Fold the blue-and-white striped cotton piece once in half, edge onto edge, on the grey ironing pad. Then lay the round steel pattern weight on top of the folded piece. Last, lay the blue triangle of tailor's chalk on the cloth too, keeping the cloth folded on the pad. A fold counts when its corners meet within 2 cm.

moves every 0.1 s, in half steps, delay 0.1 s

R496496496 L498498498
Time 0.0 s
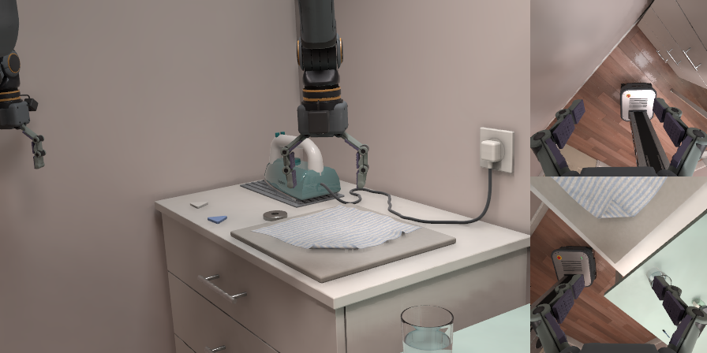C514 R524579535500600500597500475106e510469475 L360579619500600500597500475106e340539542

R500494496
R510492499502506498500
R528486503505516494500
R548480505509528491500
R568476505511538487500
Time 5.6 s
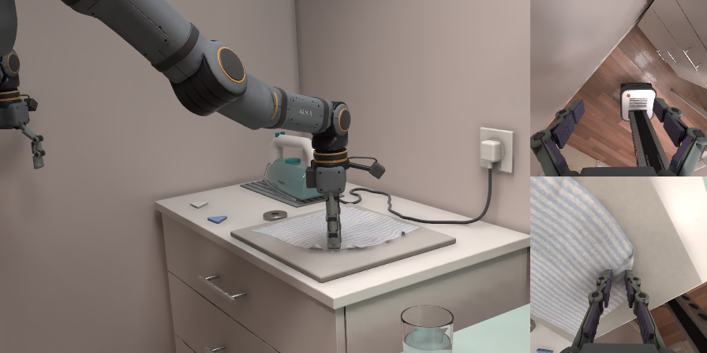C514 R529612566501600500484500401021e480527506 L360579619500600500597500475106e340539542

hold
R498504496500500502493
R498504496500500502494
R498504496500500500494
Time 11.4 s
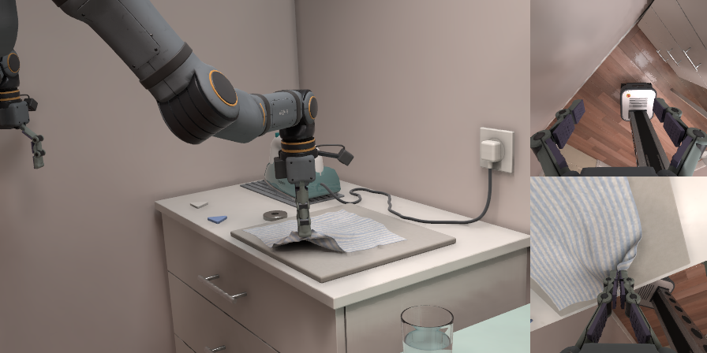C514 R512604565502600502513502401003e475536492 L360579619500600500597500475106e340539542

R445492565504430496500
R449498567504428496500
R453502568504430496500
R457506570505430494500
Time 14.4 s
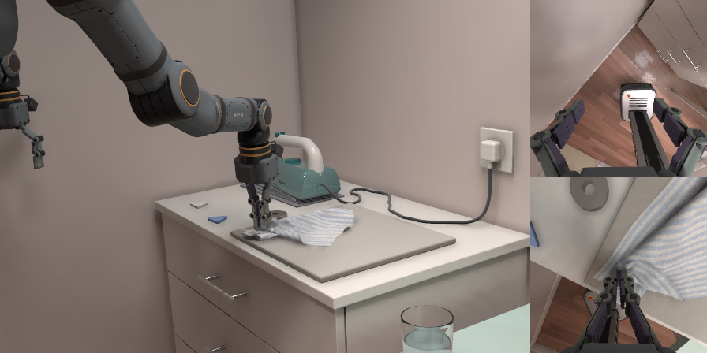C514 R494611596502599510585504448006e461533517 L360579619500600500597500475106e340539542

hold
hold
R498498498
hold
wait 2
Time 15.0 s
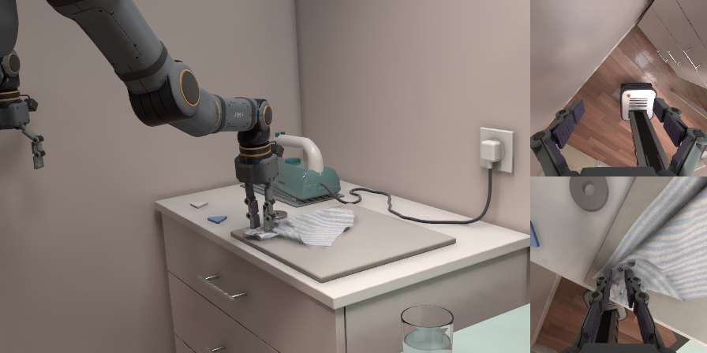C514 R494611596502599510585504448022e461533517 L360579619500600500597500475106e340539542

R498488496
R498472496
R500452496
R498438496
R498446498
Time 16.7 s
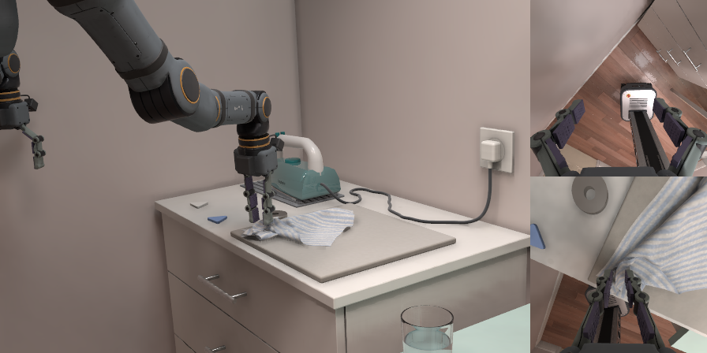C514 R493609596501600506584502445022e461531520 L360579620500600500597500475106e340539542

R498502496
hold
hold
hold
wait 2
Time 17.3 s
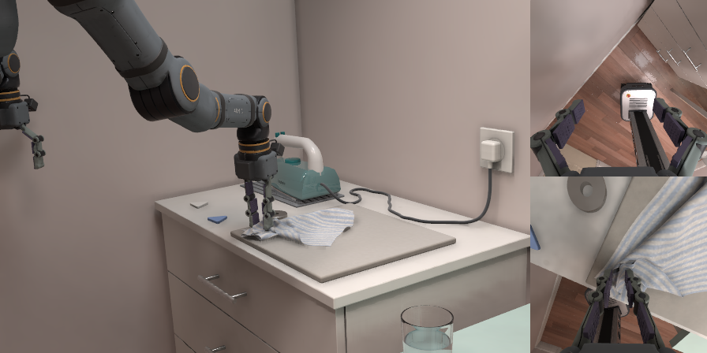C514 R493610596502600507583502445022e461531520 L360579619500600500597500475106e340539542

hold
hold
R500498498
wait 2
R498496498
hold
R498496498502500500490
R498498498502500500479
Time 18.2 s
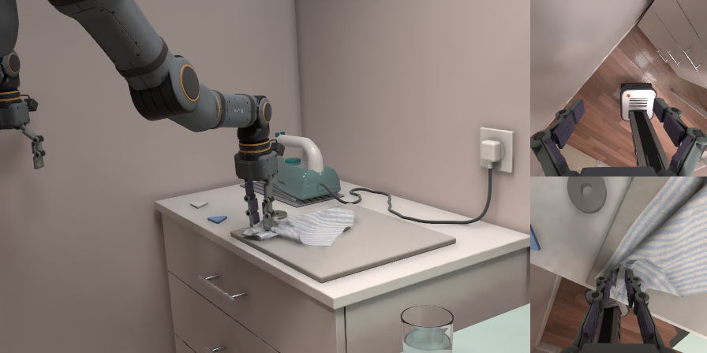C514 R494610596502600506583502445022e461531520 L360579619500600500597500475106e340539542

hold
hold
hold
hold
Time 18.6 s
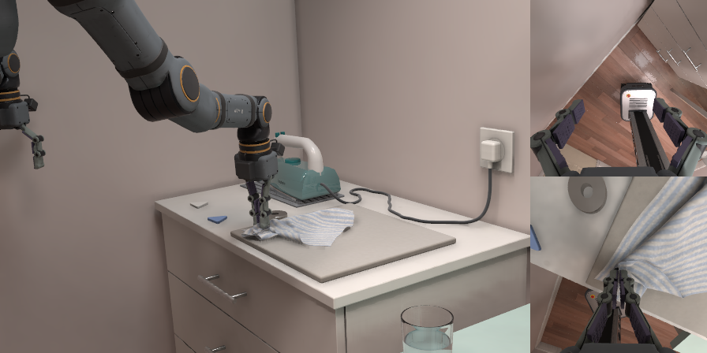C514 R494610596502600507583503445002e461531520 L360579619500600500597500475106e340539542

hold
hold
R501480492498500500500
R505464486498498500500
R513446473496494500500
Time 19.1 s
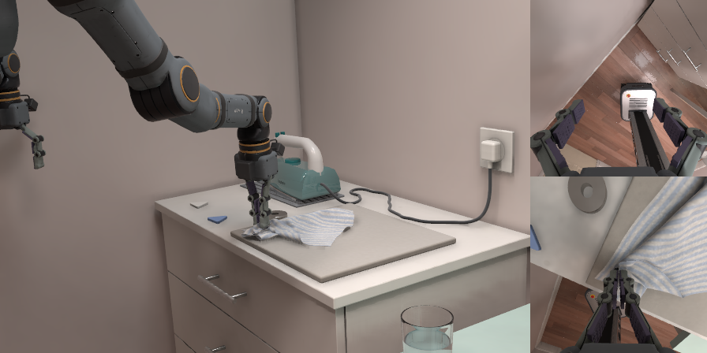C514 R494608596502600507583502445002e462532518 L360579619500600500597500475106e340539542

R520442458494492499500
R526444438494486501500
R530452425492482501500
R531458417492480503500
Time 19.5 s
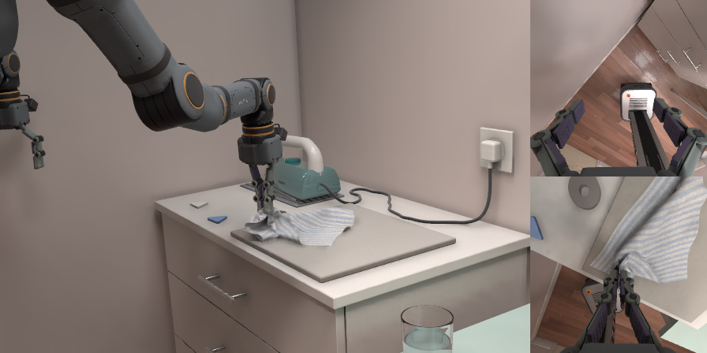C514 R498599588502600505587501450002e466535509 L360579619500600500597500475106e340539542

R531464413492480501500
R531476411494480501500
R531492409494478501500
R533510411496476502500
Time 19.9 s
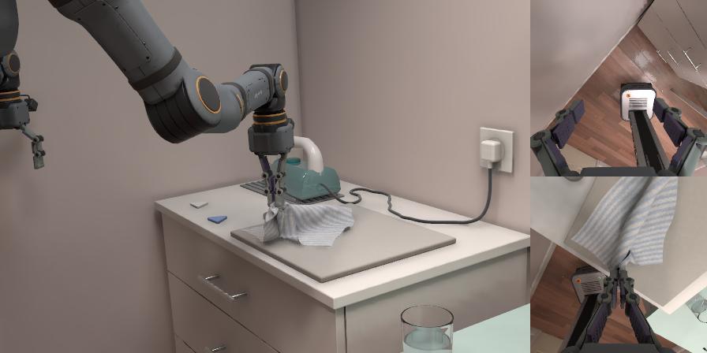C514 R503593573501600501592499461002e473536495 L360579619500600500597500475106e340539542

R533526413498474502500
R530534419500474500500
R526536424500476500500
R520534438500480500500
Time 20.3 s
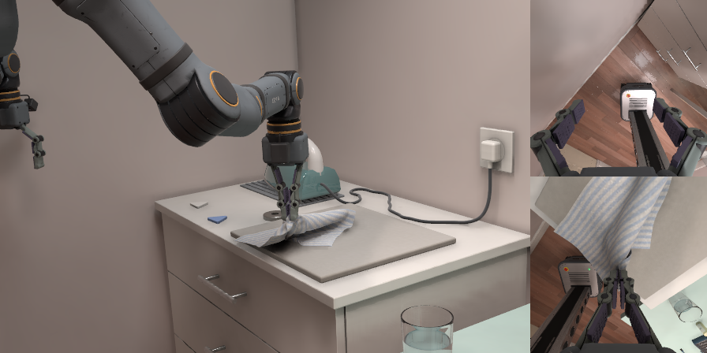C514 R509598559501600500597499476002e480534481 L360579619500600500597500475106e340539542

R513528453500486500500
R507518473500492500500
hold
hold
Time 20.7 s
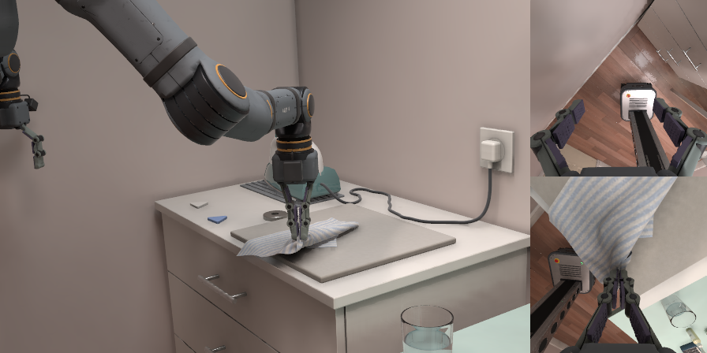C514 R512603551500600500599500484002e481532477 L360579619500600500597500475106e340539542

hold
R493484507500498500500
R488472517500496500500
R481462532500494500500
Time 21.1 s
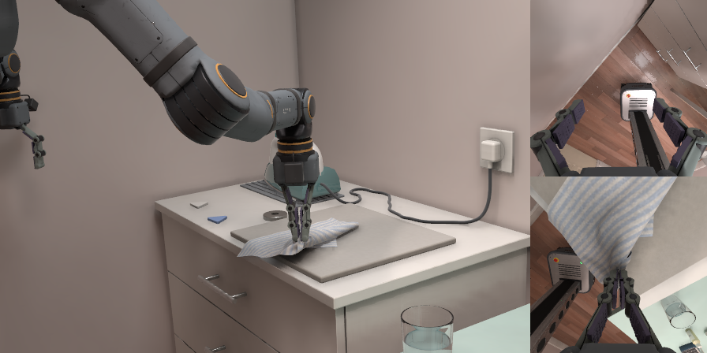C514 R512602552500600500599500485002e481532477 L360579619500600500597500475106e340539542

R475462546500492500500
R470476557500492500500
R468492563500494500500
R468514563500494500500
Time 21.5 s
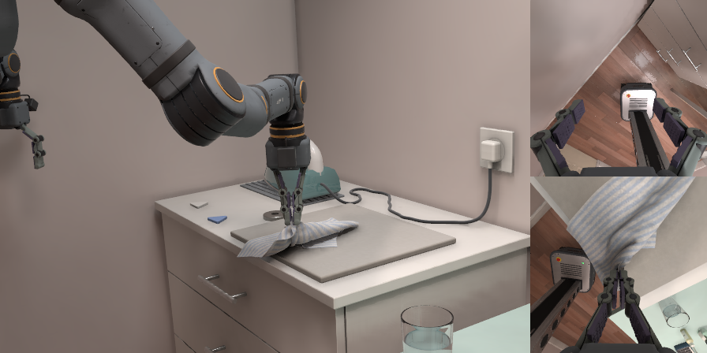C514 R508597560500600500599500490002e477535486 L360579619500600500597500475106e340539542

R472528556
R485544531
R498554504
R506550484
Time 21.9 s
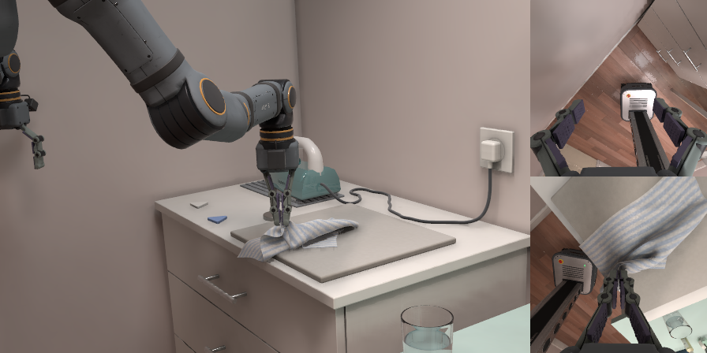C514 R504603569500600499600500492002e472537495 L360580620500600500597500475106e340539542

R508540479
R506522484
hold
hold
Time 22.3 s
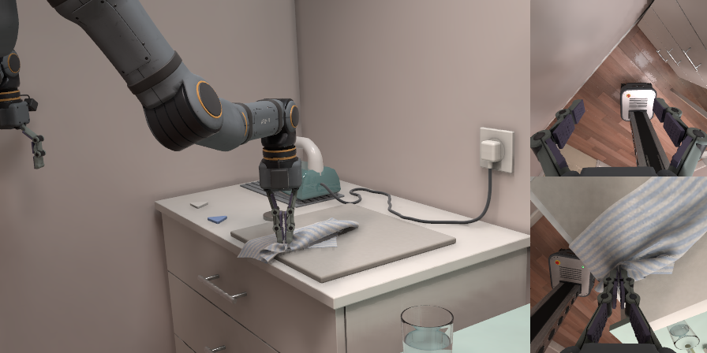C514 R505610566500600500600500492002e471538494 L360579619500600500597500475106e340539542

hold
hold
R500498498500500500526
hold
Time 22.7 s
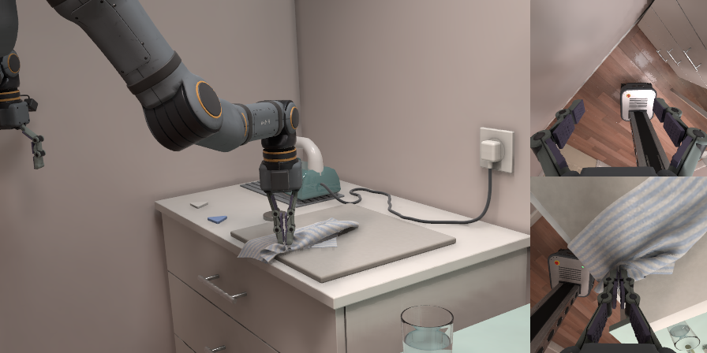C514 R505610566500600500600500492002e471538494 L360579619500600500597500475106e340539542

hold
R498498498
hold
hold
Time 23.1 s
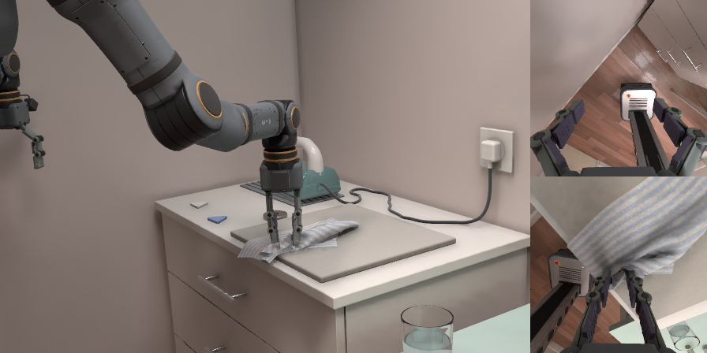C514 R505610566500600500600500492028e471538494 L360579619500600500597500475106e340539542

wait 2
R498490498
R498470498
R504444498
R514412499
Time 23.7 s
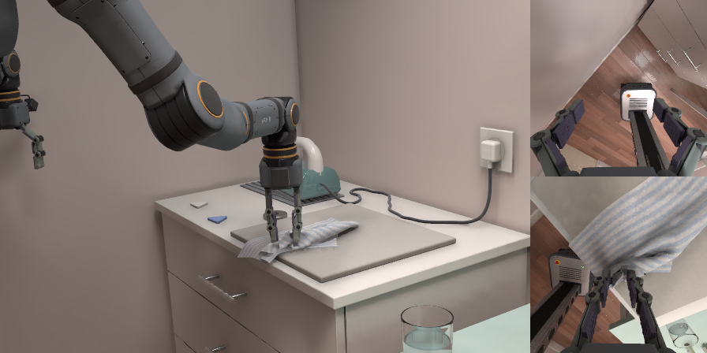C514 R506606566500600500600500492028e472537492 L360579619500600500597500475106e340539542

R526394499500510500500
R536392498500534500500
R547396497500556500500
R559392498500568500500
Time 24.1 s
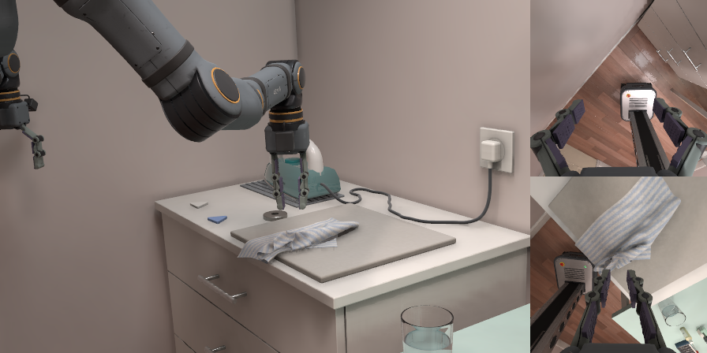C514 R510590566501600500598499480028e478534490 L360579619500600500597500475106e340539542

R567384497500570500500
R569382497500570502500
R565388496500564502500
R555406497498554500500
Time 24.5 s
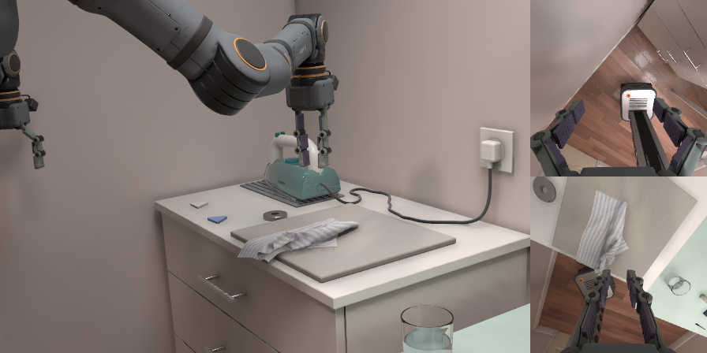C514 R522570566500600500581500441028e488525491 L360579619500600500597500475106e340539542

R539430496498540500500
R518460498
R504482496500508500500
R498494498
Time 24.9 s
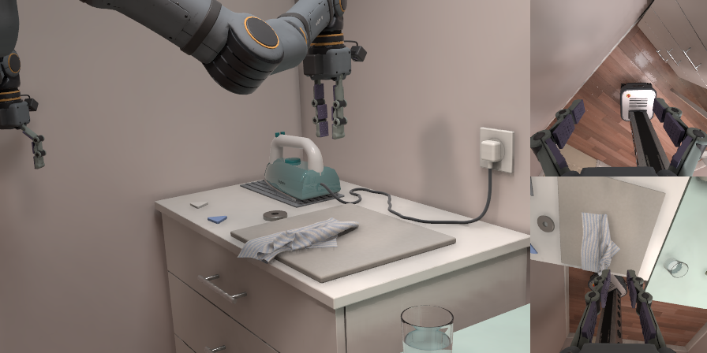C514 R529558566500600499565500424028e494518495 L360579619500600500597500475106e340539542

hold
hold
R496500498 L498500498
R496506498e497510506 L498508498e502508504
R496518498e497522506 L498520498e502520504
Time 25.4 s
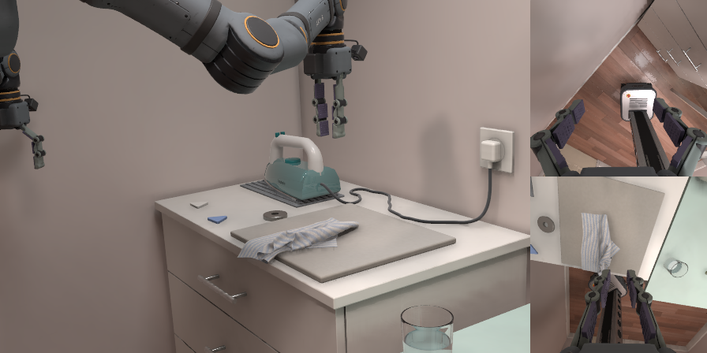C514 R529559566500600499565500424028e494518495 L360580619500600500597500475106e340539542

R498532498e497538506 L496532498e500534504
R498544498e497548506 L498544500e500544504
R498556500e495554506 L498556500e500550502
R496560498e496556504 L498562500e500550502
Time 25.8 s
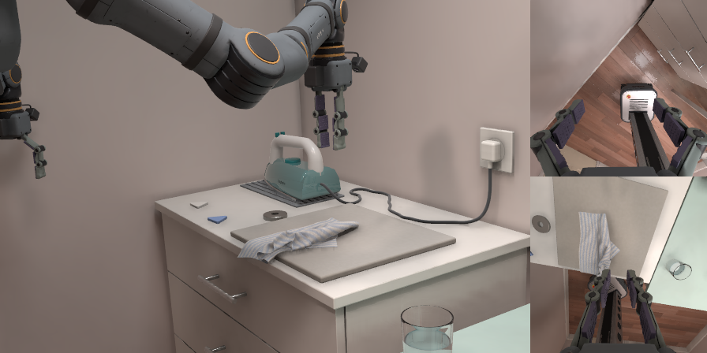C514 R529567566500600499565500424028e494526495 L360588619500600500597500475106e340547542

R496556498e496554504 L496556498e500550500
R496550498e498552504 L496550498e500550502
R496546498e497552506 L498548498e500550502
R498546498e497552506 L498550498e502550502
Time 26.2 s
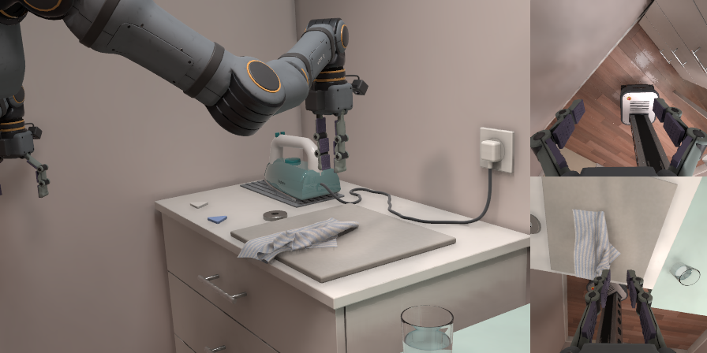C514 R529577566500600499565500424028e493536495 L360598619500600500597500475106e340556542

R498548498e498552504 L498550498e502550502
R498548498e498552504 L498550498e500550504
R496548498e498552504 L498548498e500550504
R496546498e498552504 L498548498e502548504
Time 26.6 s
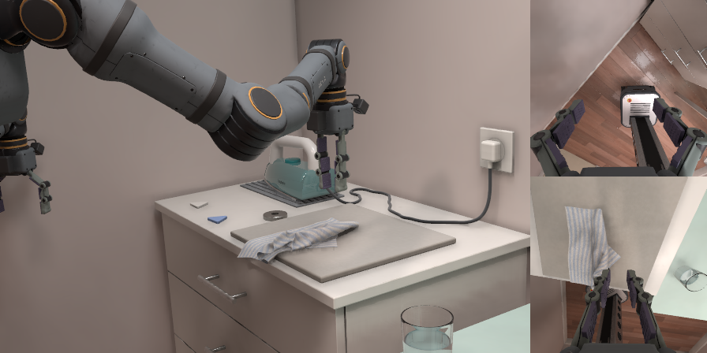C514 R529585566500600499565500424028e493542495 L360606619500600500597500475106e340563542

R496548498e498552504 L498548500e500548504
R498548498e498552504 L498550500e500548504
R498550498e497552506 L498550500e500550504
R498548498e497552506 L496548498e500550502
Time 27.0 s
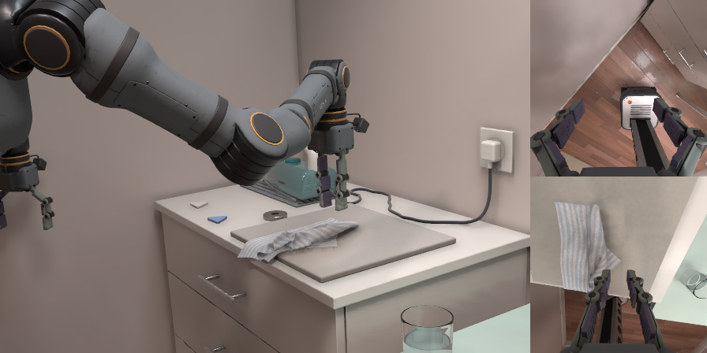C514 R529594566500600499565500424028e493552495 L360615619500600500597500475106e340572542

R498544498e498552504 L496546498e500550502
R496536498e500548504 L498538498e502548504
R496524498e502538504 L498526498e501538506
L498512500
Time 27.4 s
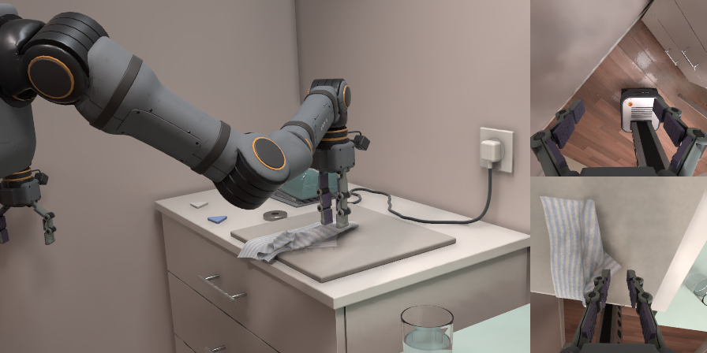C514 R529603566500600499565500424028e494562495 L360624619500600500597500475106e340583542

R498502500
hold
L498500498
hold
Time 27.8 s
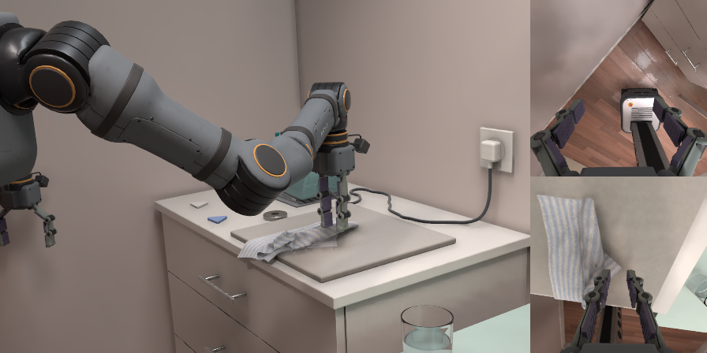C514 R529603566500600499565500424028e494563495 L360624619500600500597500475106e340584542

R498498498
R498500498
R496512496500502498500
R494526495
R494536495502502500500
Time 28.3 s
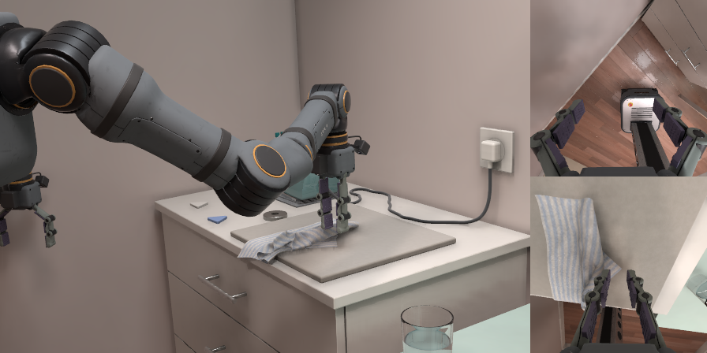C514 R529606566500600499565499424028e493564494 L360624619500600500597500475106e340584542

R496538496
R498530496
R496522496
R496512498500500498500
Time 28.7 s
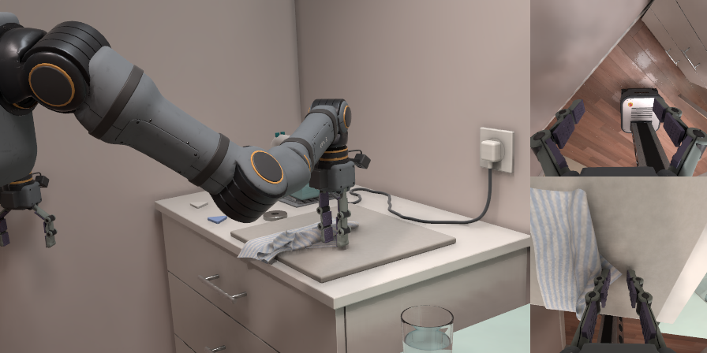C514 R529612566500600500565500424028e492566493 L360624619500600500597500475106e340584542

hold
hold
hold
R498502498500500500472
hold
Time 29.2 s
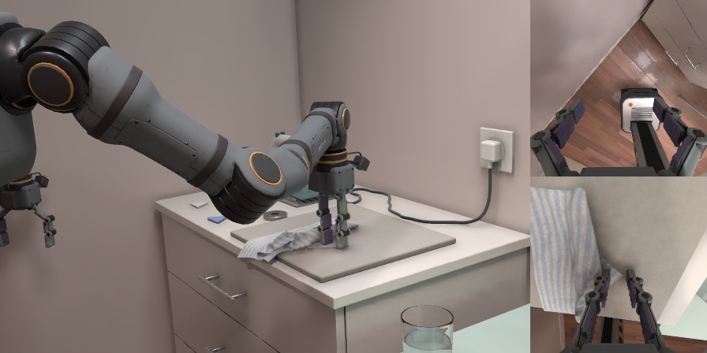C514 R529612566500600501565500424028e492566493 L360624619500600500597500475106e340584542

hold
hold
hold
hold
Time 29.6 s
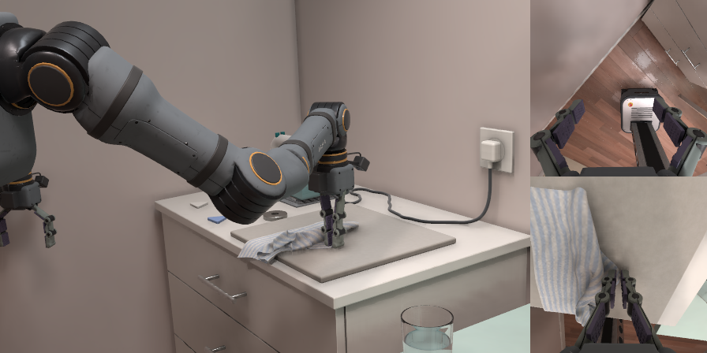C514 R529612566500600501565500424002e492566493 L360624619500600500597500475106e340584542

hold
hold
R507488493500498498500
R519478488502496496500
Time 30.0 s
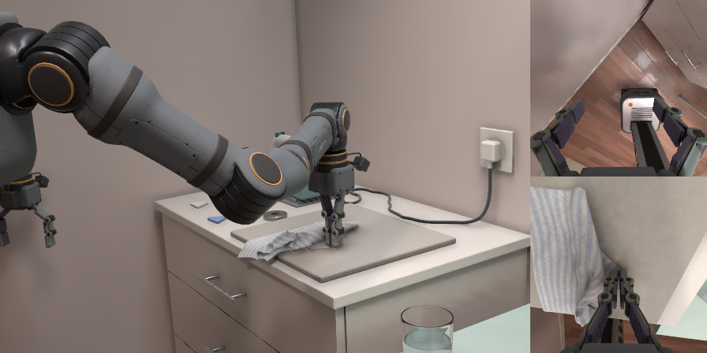C514 R529612565501600500565500424002e492566493 L360624619500600500597500475106e340584542

R538466486505494492500
R550462485507490491500
R557466490508478485500
R561474492508466479500
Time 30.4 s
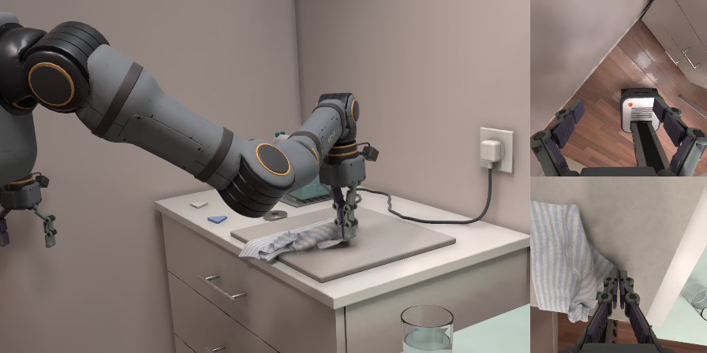C514 R537606563506600504570499428002e496561490 L360624619500600500597500475106e340584542

R567482497507458473500
R572486499507456471500
R574490503507456473500
R578492506507458473500
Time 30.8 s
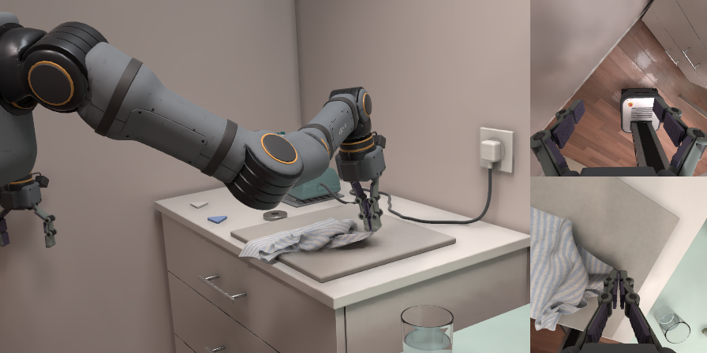C514 R549604563518598511584490446002e498559487 L360624619500600500597500475106e340584542

R577496510505462472500
R579498514503466470500
R577502516501468470500
R576504520501470470500
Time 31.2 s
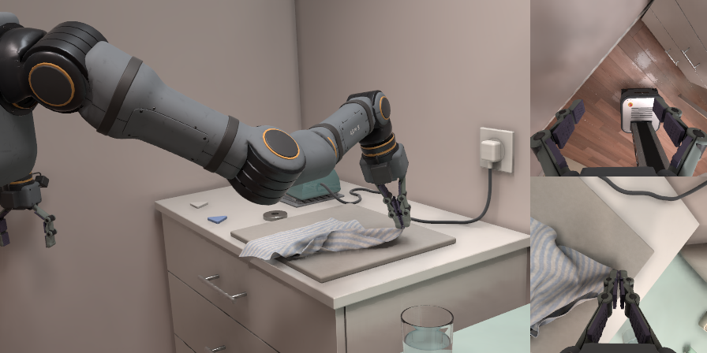C514 R563604566530594519591478466002e499557488 L360624619500600500597500475106e340584542

R572506519501472470500
R570506519501474472500
R559504516500478476500
R547502515500482480500
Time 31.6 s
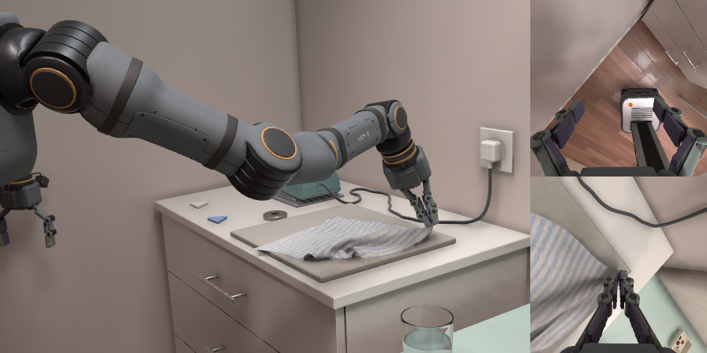C514 R578606570542587526591461484002e498557495 L360624619500600500597500475106e340584542

R525500509499488486500
hold
hold
hold
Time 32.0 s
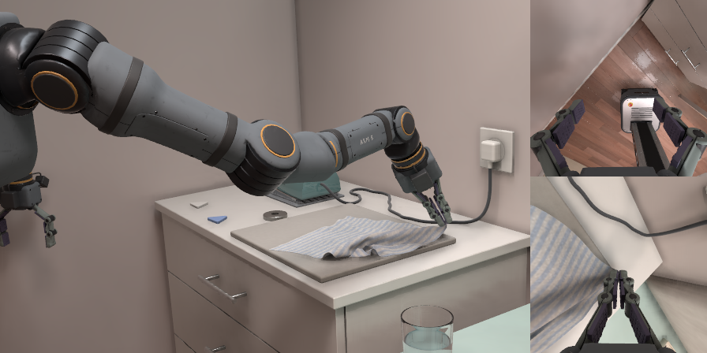C514 R582606571546585528589456489002e498557497 L360624619500600500597500475106e340584542

hold
hold
hold
hold
R498496498
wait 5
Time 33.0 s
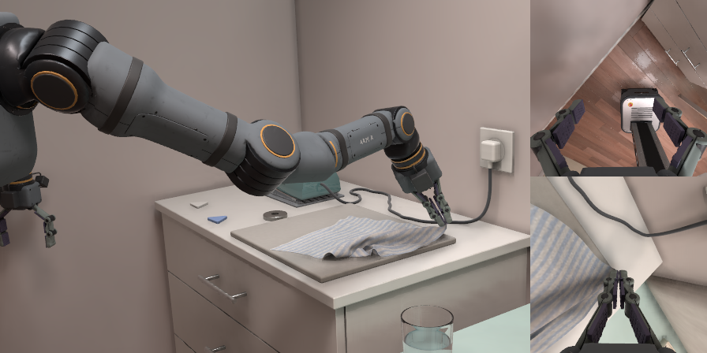C514 R582606571546585528589456489002e498557498 L360624619500600500597500475106e340584542

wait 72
R482484502500500504500
R465472507499502508500
R444460512497502514500
R428458515496502518500
R416460520493502525500
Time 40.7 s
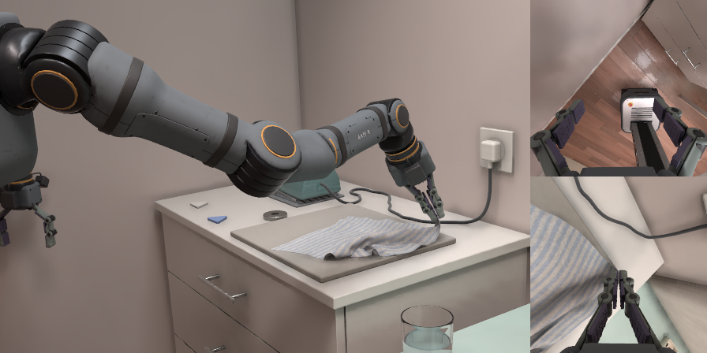C514 R577603572543586527590459488002e498557496 L360624619500600500597500475106e340584542

R407468523491504529500
R403480526487506531500
R401496526487506531500
R403514526485506529500
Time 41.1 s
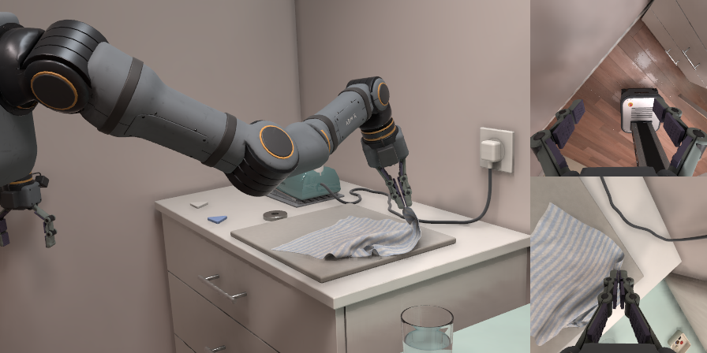C514 R562597576529593522595473488002e497557499 L360624619500600500597500475106e340584542

R407530525485504527500
R422546520488504523500
R438554514490502517500
R465552507495502510500
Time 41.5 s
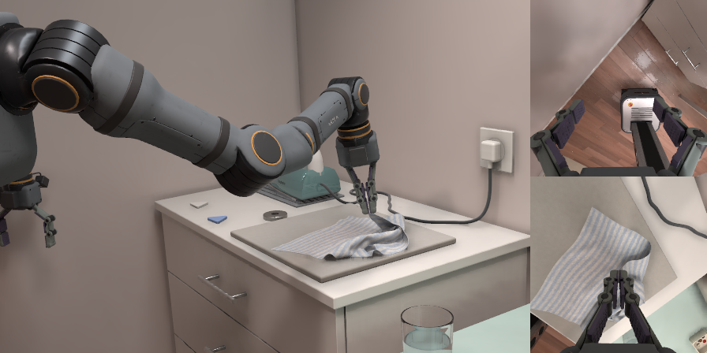C514 R546602581514598512598487487002e492560508 L360624619500600500597500475106e340584542

R486544501
R498526498
R498510498500500500500
hold
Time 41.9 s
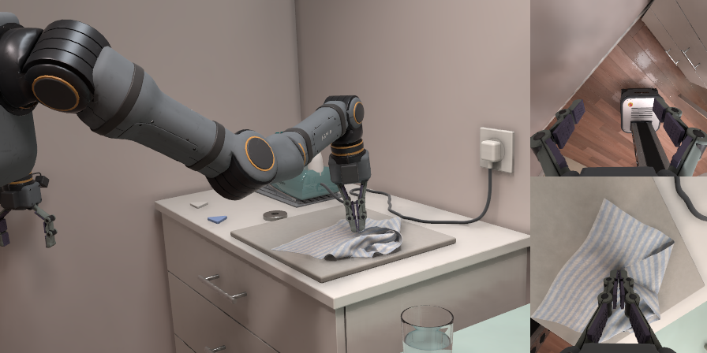C514 R542611582510599510599491486002e489561510 L360624619500600500597500475106e340584542

hold
hold
hold
R498498498500500500526
hold
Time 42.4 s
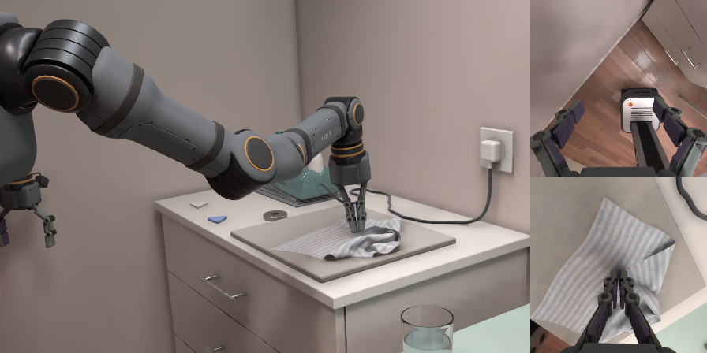C514 R542611582510599509599491486002e489561510 L360624619500600500597500475106e340584542

hold
hold
hold
hold
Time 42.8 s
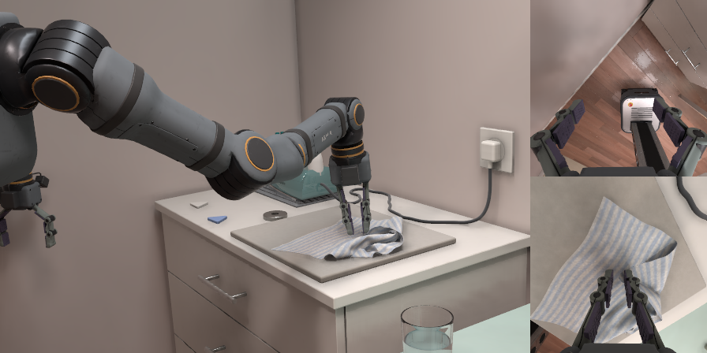C514 R542611582510599509599492486028e489561510 L360624619500600500597500475106e340584542

hold
hold
R498494498
R498474496
R499454488500502500500
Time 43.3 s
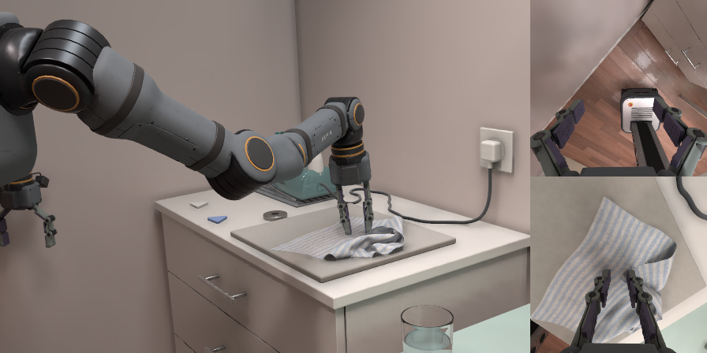C514 R542610582510599509599492486028e489561510 L360624619500600500597500475106e340584542

R500440462500514502500
R500444436500530504500
R500460420497554510500
R498478415497574514500
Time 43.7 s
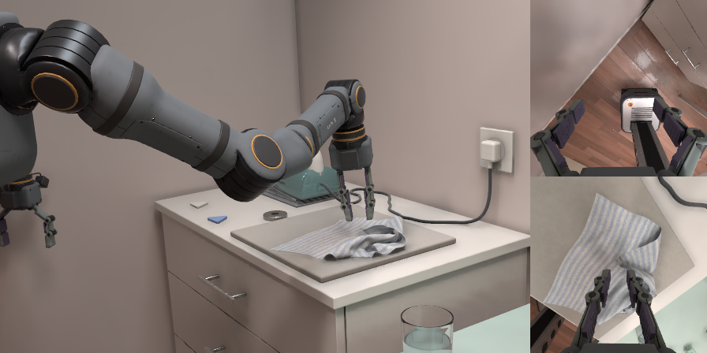C514 R542601573509599508595493470028e494560501 L360624619500600500597500475106e340584542

R499490405494588516500
R501496394494592516500
R501498392495584514500
R500498403497572512500
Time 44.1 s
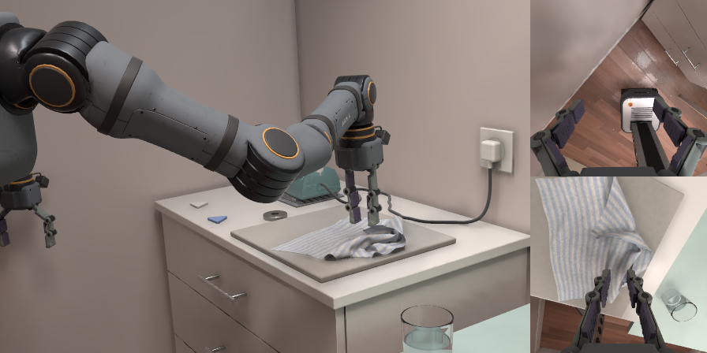C514 R543600556504600502567499426028e501555484 L360624619500600500597500475106e340584542

R498498438497546510500
R497496470
hold
hold
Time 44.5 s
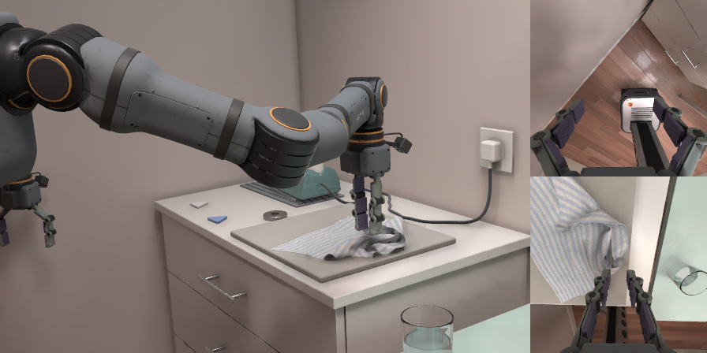C514 R543600548500600500551500414028e504549477 L360624619500600500597500475106e340584542

hold
hold
hold
hold
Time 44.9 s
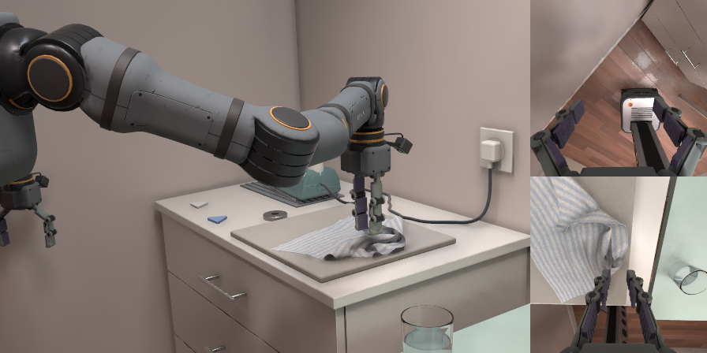C514 R543600548499600500551500414028e504549477 L360624619500600500597500475106e340584542

R496498496
hold
hold
hold
R489506505500520498490
